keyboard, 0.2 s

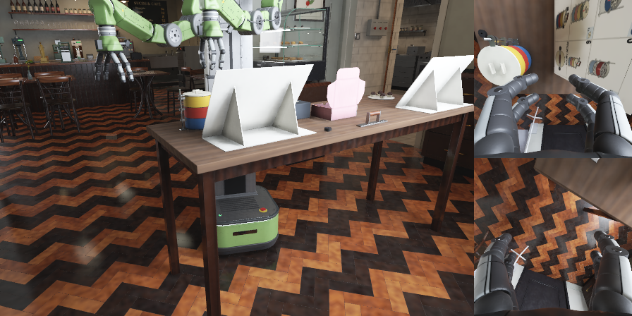R -469 108 1202, 0 100 -1, 85 -1 -52, 126, tips 18 -74 147, 18 74 147, -18 74 147, -18 -74 147. L -93 67 1194, 0 100 0, 48 0 -88, 48, tips 18 32 147, 18 -31 147, -18 -32 146, -18 32 147. Base. Camera 1160, -1 34 94, 100 2 0

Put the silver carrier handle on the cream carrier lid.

R> d2 s2 L> d2 f1 s2
